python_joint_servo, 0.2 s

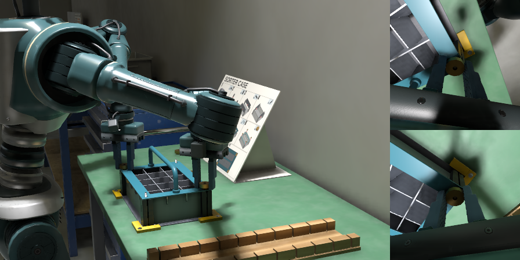R joints 66 51 -83 120 -109 87 30, 371 -185 88, 0 0 -100, 62 -79 0, 27. L joints 97 23 -121 132 -105 65 -29, 262 76 88, 0 0 -100, -64 77 0, 27. Torso joints 477. Base. Camera -262 -1315 529, 46 86 -23, 88 -48 -3
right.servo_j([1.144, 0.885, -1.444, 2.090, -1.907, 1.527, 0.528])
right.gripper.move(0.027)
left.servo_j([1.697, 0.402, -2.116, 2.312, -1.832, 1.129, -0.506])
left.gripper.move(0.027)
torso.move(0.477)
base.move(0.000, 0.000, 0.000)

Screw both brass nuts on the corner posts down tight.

right.servo_j([1.119, 0.882, -1.417, 2.088, -1.916, 1.541, 0.775])
right.gripper.move(0.000)
left.servo_j([1.712, 0.390, -2.136, 2.309, -1.831, 1.107, -0.744])
left.gripper.move(0.000)
